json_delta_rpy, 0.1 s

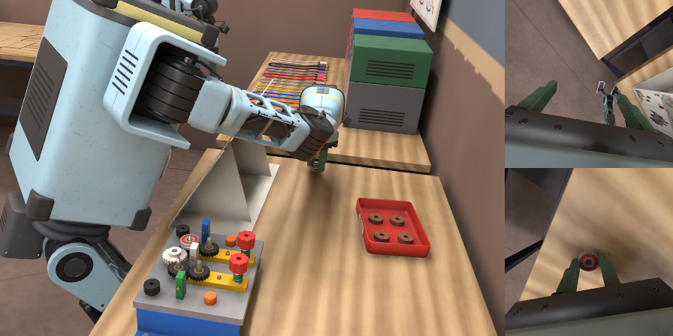R 579 -35 28, 1 -2 -100, 7 -100 2, 35. L 412 381 208, 0 0 -100, 0 -100 0, 110. Base. Camera -268 -1039 654, 47 76 -45, 86 -51 6

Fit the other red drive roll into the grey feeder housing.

{"right": {"position": {"x": -1.9, "y": 0.2, "z": 18.6}, "rotation": {"roll": 0.0, "pitch": 0.0, "yaw": 0.5}, "grip": 0.00}}
